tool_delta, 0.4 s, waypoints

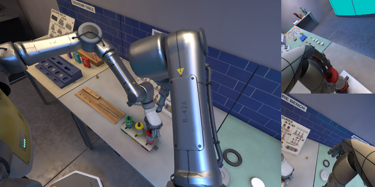R 108 392 352, 0 100 0, 87 0 50, 104, tips 9 -10 133, 25 112 135, 7 113 135, -11 113 131. L 58 763 459, -2 100 -1, -50 0 87, 36, tips 14 -24 134, 26 -76 135, 7 -75 135, -11 -47 60. Base. Camera 892, 0 72 70, 100 -1 0

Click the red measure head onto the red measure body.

R501501500t500500500 L499501507500500500485t499468490i498518495m500515495r500500500 B500500500
